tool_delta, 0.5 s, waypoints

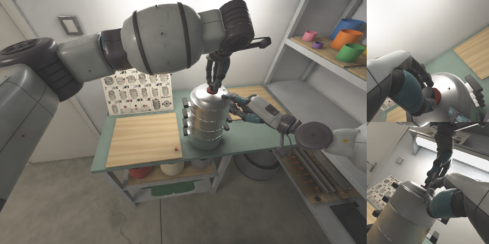R 209 413 438, -45 68 57, -42 -73 54, 0, tips 44 96 117, 41 136 150, 7 50 81. L 124 327 519, 0 100 -1, 14 -1 -99, 28, tips 21 -32 154, 34 -80 155, 9 -82 155. Base. Head -8 47. Camera 683, 0 73 68, 100 0 0

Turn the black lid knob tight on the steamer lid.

R499494505503500500500t500500500i498483504m500500500 L497501501500500606482t501480495i499507498m499510497 B500500500
